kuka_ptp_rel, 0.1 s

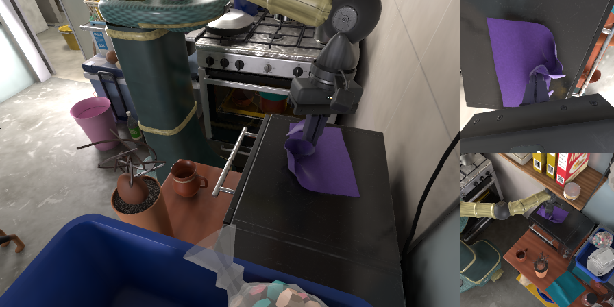R joints 63 82 69 52 103 -81 -129, 544 -461 1067, -6 -10 -99, -90 -43 10, 2. Torso joints 889. Camera 526 -869 1409, -25 67 -70, 95 32 -3

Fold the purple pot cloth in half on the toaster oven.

GRIP(0.0)
